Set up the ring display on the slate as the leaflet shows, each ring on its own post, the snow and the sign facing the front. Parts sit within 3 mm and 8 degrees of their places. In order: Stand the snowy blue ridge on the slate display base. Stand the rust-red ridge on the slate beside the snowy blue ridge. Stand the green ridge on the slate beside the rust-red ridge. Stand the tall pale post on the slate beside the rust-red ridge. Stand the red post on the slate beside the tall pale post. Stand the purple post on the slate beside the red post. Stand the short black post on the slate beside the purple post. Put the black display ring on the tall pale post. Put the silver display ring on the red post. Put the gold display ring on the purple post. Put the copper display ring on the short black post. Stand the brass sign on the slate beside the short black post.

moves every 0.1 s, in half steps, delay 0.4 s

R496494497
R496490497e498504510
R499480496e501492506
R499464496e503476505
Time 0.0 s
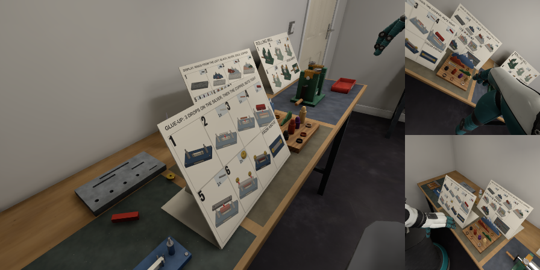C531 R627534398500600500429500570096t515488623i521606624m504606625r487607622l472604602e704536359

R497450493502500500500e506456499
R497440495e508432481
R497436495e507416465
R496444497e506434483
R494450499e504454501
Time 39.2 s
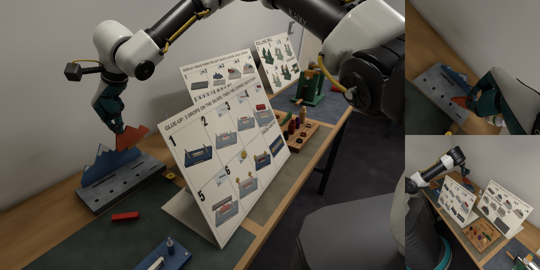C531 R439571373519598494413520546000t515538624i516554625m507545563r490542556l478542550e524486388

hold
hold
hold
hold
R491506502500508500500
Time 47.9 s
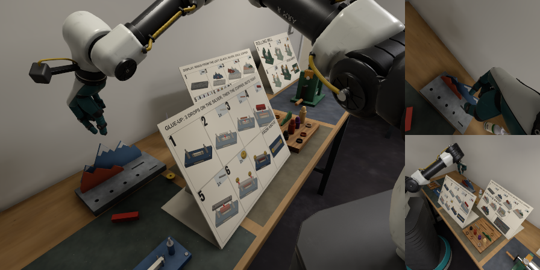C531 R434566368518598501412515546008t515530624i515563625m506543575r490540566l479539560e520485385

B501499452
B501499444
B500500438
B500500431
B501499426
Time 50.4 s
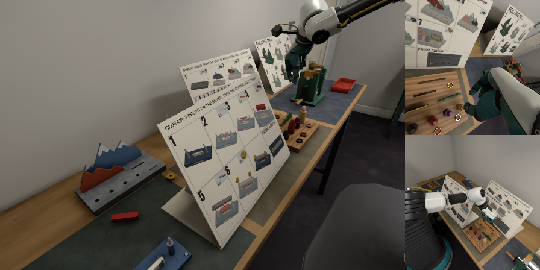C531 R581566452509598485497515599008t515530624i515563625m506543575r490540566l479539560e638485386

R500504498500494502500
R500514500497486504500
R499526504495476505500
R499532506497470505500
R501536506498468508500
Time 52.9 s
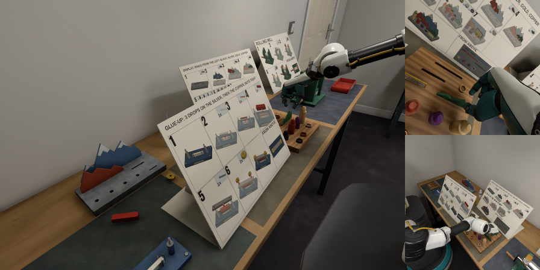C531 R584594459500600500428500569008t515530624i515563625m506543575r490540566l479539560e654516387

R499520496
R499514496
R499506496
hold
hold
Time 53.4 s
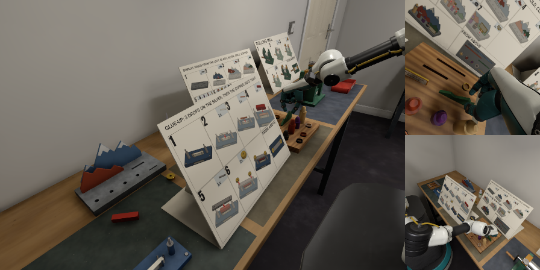C531 R584601459500600500428500569008t515530624i515563625m506543575r490540566l479539560e649512390

Rt500504500i500496500
hold
Rt500504500i500496500
Rt500504500i500496500
Rt500504500i500496500
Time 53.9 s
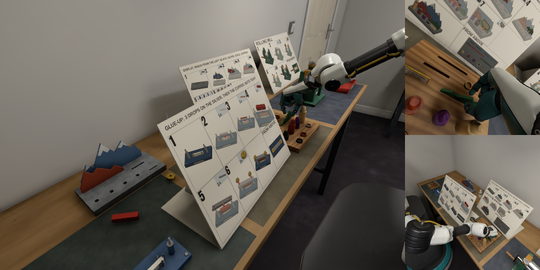C531 R584602458500600500428500569007t515531624i516562625m506543575r490540566l479539560e648512390

Rt500504500i500496500
Rt500504500i501495500
Rt500500499i500498500
Rt501505498i501495498m500500499l500500499
Rt501510497i501490496m501500497r500500497l500500497
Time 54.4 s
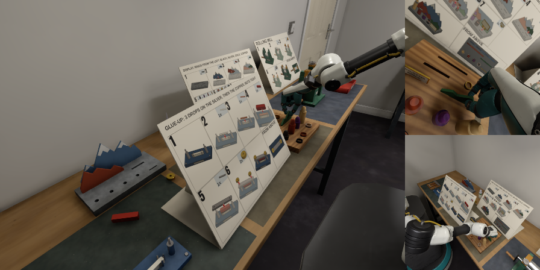C531 R584602458500600500428500569000t515537624i516556626m506543575r490540566l479539560e648512390

Rt501513496i502488495l501500497
R499492496m500500497r500500497
R499488496t501512496m500500497r500500497l501501498
R501482496m500500497l500500498
R500480498m500500497r500500497l500500498
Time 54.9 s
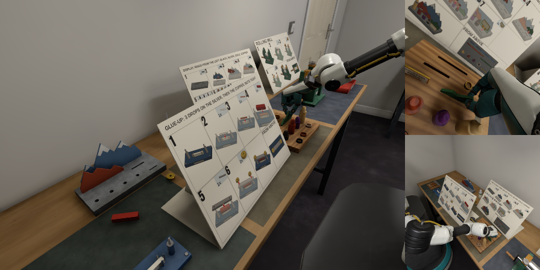C531 R584602458500600500428500569000t515538624i516554625m506543573r490540564l478539558e648512390

R498480498m500500497r500500497l500500498
R499482496
R499486494m500500497r500501498l500501498
R499488496
Rm500500497r499501498l500501498
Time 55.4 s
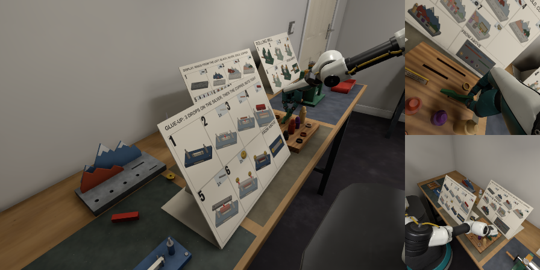C531 R584599459500600500428500569000t515538624i516554625m506544568r490540559l479540554e650513389

hold
hold
R495480493496506499500t502512496m500501499r500502499l500501499
R490464488492512498500
R483452482488520498500
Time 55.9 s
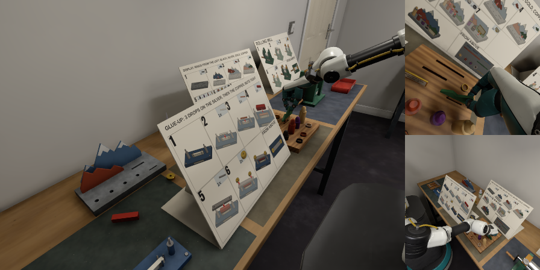C531 R584597459500600500428500569000t515538624i516554625m506544564r490541557l478541552e652514388

R482452478485524495500
R482450476485528495500
R484452476485530493500
R488452477487532493500
R490454478489532492500
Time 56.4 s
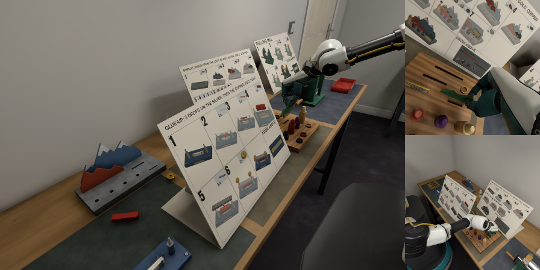C531 R582591456501600494436505576000t515538624i516554625m507545563r490543556l478542551e652512388

R492456478492534490500
R494456478494534491500
R496456479496534491500
R498458479498532489500
R500458482502532490500
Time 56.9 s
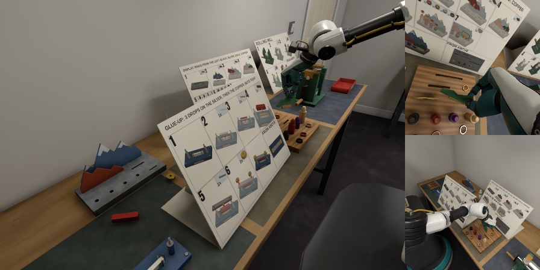C531 R579578450503598481463519591000t515538624i516554625m507545563r490543556l478542551e646498388

R502462482504530491500
R503466484504528491500
R503468486504524493500
R502474490503518495500
R502482492503512496500
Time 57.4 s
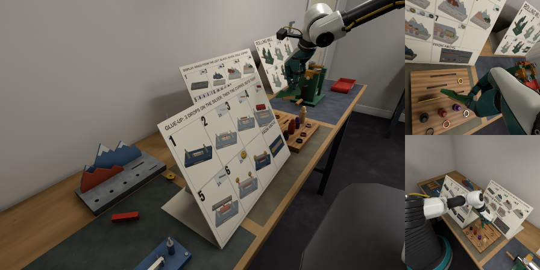C531 R578569446505598479490521597000t515538624i516554625m507545563r490543556l478542551e641488386

hold
hold
R500496498
hold
hold
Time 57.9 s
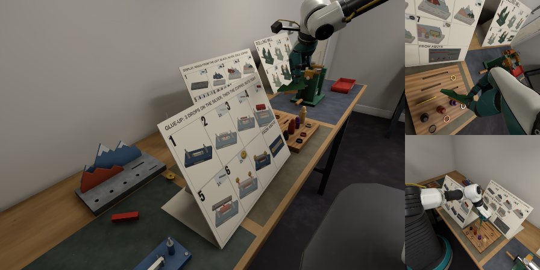C531 R579563444507598481508518598000t515538624i516554625m507545563r490543556l478542551e637481384

B500499502
B500498508
B499496517
B499493526
B499490536
B499488544
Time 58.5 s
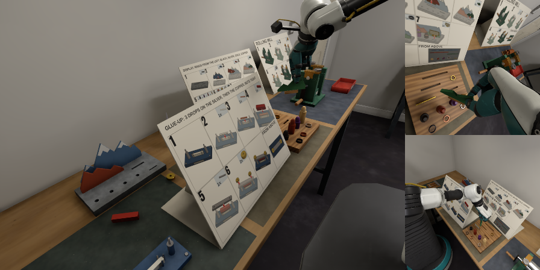C531 R579563444507598481507518598000t515538624i516554625m507545563r490543556l478542551e637481384

B499487551
B499485558
B499483565
B499482569
B499480574
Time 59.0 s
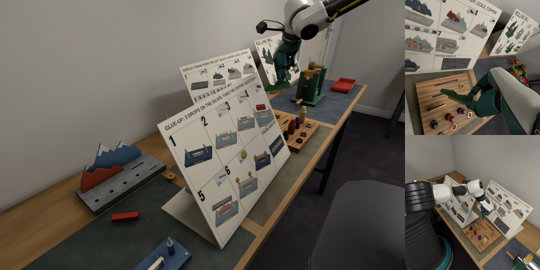C531 R565563446509598482496518598000t515538624i516554625m507545563r490543556l478542551e629481393

B499480577
B499479581
B499479580
B498479580
B498479580
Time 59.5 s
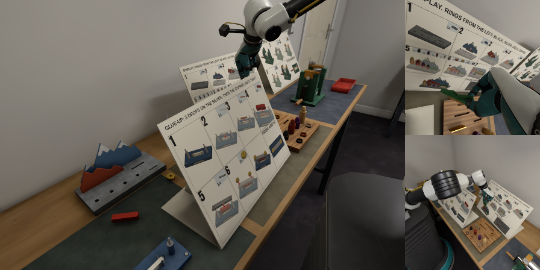C531 R528563444514598485469518593000t515538624i516554625m507545563r490543556l478542551e601481412

B499479579
B499480575
B499482571
B499483564
B499484560
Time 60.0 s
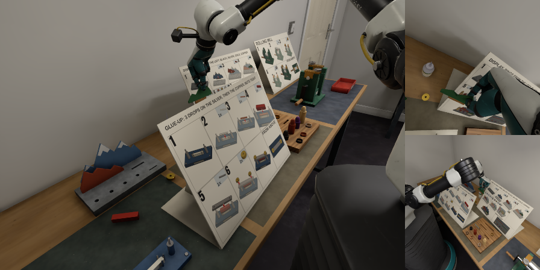C531 R493563431517598489445519581000t515538624i516554625m507545563r490543556l478542551e576481420

B499486553
B499488546
B499491537
B499493528
B500495519
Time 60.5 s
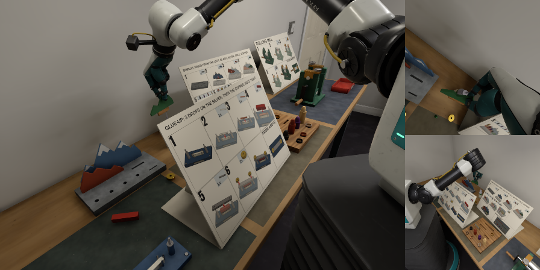C531 R462563410520598495424519563000t515538624i516554625m507545563r490543556l478542551e543481422

B500497511
hold
hold
hold
hold
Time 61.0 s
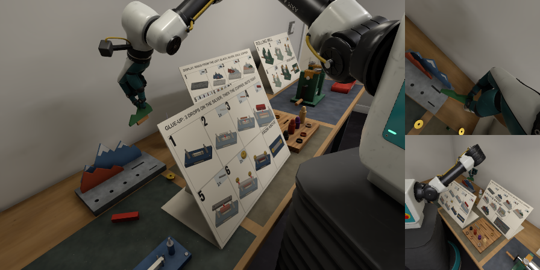C531 R452563398520598497418518554000t515538624i516554625m507545563r490543556l478542551e532481420

hold
R492516498502506502500
R484540497505514505500
R479566492507520506500
R476584485507522507500
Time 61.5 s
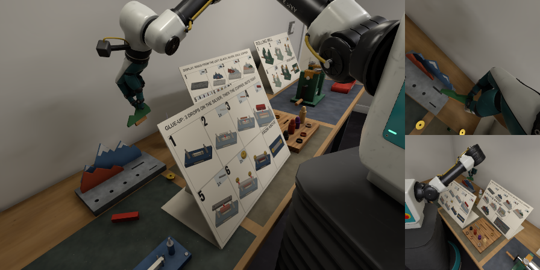C531 R452563398520598497417518553000t515538624i516554625m507545563r490543556l478542551e532481420

R480592480507520507500
R486590477505518507500
R496576481501512506500
R501562484499508504500
R504544493
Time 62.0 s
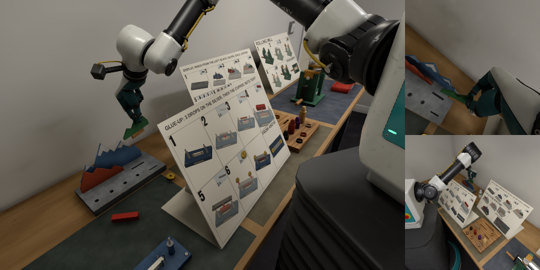C531 R447579397516599499425513565000t515538624i516554625m507545563r490543556l478542551e519482408

R503530496
R502514498
hold
hold
hold
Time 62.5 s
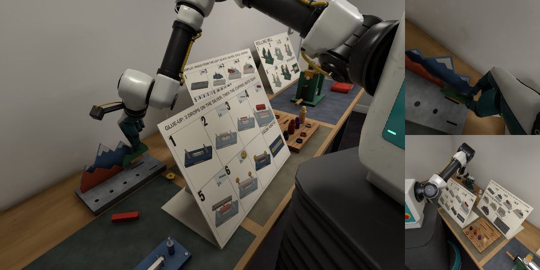C531 R445596393513599499431510571000t515538624i516554625m507545563r490543556l478542551e509488401

hold
R504496499
R504500499500498502500
R505502497
R504504499
hold
R500500500
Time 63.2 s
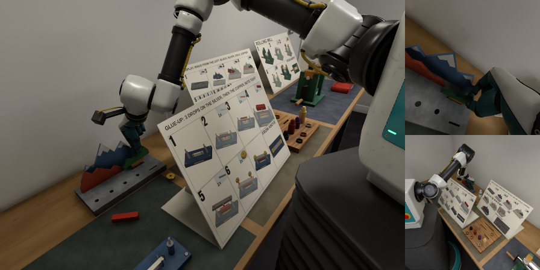C531 R445598393513599499430510571000t515538624i516554625m507545563r490543556l478542551e509488400

R500498500
R500496500
R500496500
R502498498505500505500
R506498493508498510500
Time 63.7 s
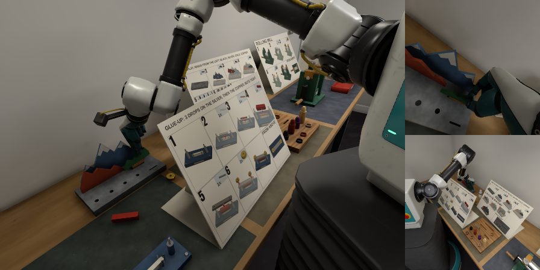C531 R445599393512599499430509571000t515538624i516554625m507545563r490543556l478542551e509489401

R508500489508498512500
R508500491505498513500
R509502498499500514500
R510502502491500514500
R509504504490500510500
